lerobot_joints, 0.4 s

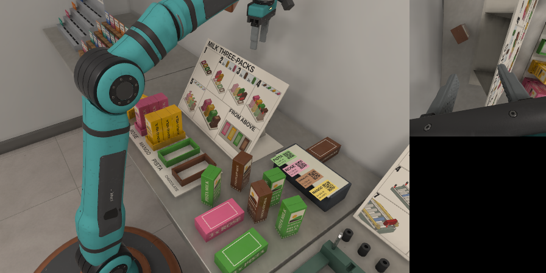R joints -11 10 67 0 103 -104, 726 127 320, 0 0 -100, -91 -42 0, 61. Base. Camera 80 -555 694, 42 64 -64, 84 -54 0
{"j1.pos": -10.7, "j2.pos": 10.2, "j3.pos": 67.0, "j4.pos": 0.2, "j5.pos": 102.7, "j6.pos": -104.3, "grip.pos": 55, "forward.pos": 0.0, "left.pos": 0.0, "turn_left.pos": 0.0}

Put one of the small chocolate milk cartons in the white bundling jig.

{"j1.pos": -8.5, "j2.pos": 14.6, "j3.pos": 68.3, "j4.pos": -0.2, "j5.pos": 96.7, "j6.pos": -99.2, "grip.pos": 55, "forward.pos": 0.1, "left.pos": -0.1, "turn_left.pos": 0.0}
